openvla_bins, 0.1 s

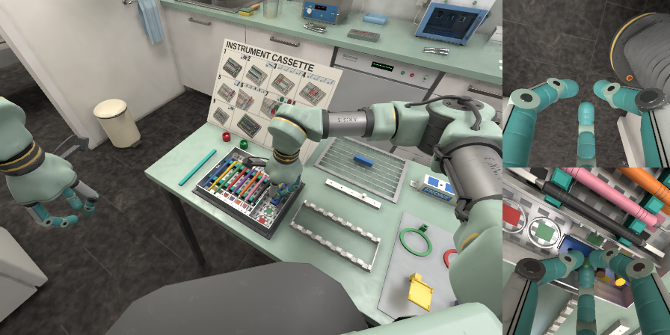R 80 70 653, -1 65 76, 56 -62 54, 6, tips 0 -11 147, 10 6 146, -9 5 147. L -362 90 482, 0 66 76, 99 -12 10, 20, tips 0 18 146, 16 -9 147, -15 -9 147. Base. Head -11 49. Camera 567, 0 -66 -75

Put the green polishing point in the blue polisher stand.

128 128 128 128 128 128 0 128 127 128 130 129 128 126 129 129 128 128 128 128 128 128 37 128 128 128 128 128 128 128 128 128 128 128 128 128 128
